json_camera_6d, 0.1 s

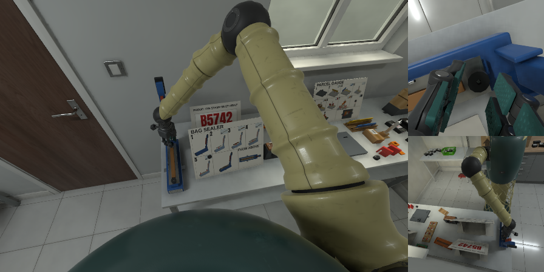R -199 30 927, -3 55 84, 42 -75 51, 36. Base. Head -8 49. Camera 849, 0 -65 -76
{"arm": {"position": [-0.199, 0.030, 0.927], "rotation": [-0.908, -0.363, 0.209, 0.418, -0.754, 0.506], "gripper": 0.036}, "base": [0.000, 0.000, 0.000], "head": [-0.132, 0.856]}

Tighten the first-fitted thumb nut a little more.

{"arm": {"position": [-0.206, 0.043, 0.900], "rotation": [-0.937, -0.301, 0.174, 0.347, -0.775, 0.529], "gripper": 0.036}, "base": [0.000, 0.000, 0.000], "head": [-0.134, 0.854]}
